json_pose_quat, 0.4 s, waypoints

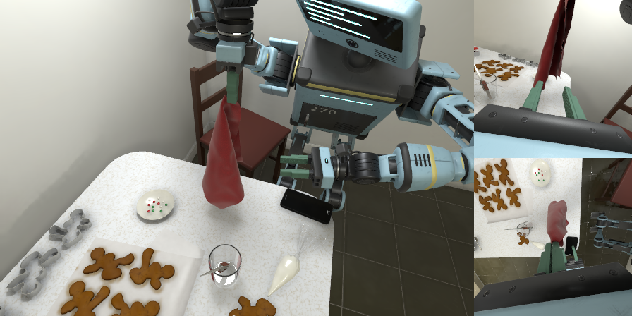R 540 -280 401, 10 3 -99, -99 -13 -10, 2. L 501 -137 191, 19 -98 -10, -98 -19 -1, 40. Camera 1030 -127 722, -68 -19 -70, -30 95 4
{"right": {"position": [0.540, -0.280, 0.401], "rotation": [0.044, -0.750, 0.660, -0.029], "gripper": 0.002}, "left": {"position": [0.501, -0.137, 0.191], "rotation": [0.425, 0.571, -0.476, 0.517], "gripper": 0.040}}

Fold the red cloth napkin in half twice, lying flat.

{"right": {"gripper": 0.003}}
